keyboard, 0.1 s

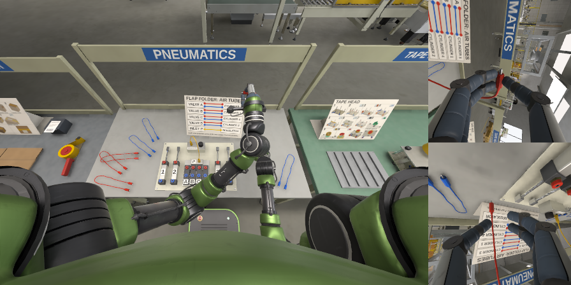R 217 802 408, -37 67 64, -86 0 -50, 27, tips 0 -22 146, 12 22 147, -12 21 147. L 128 393 450, 0 31 95, 0 -95 31, 8, tips 0 12 145, 12 -12 146, -12 -12 146. Base. Head 0 60. Camera 937, 0 87 50, 100 0 0

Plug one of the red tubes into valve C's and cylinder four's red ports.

R> x1 L> x8
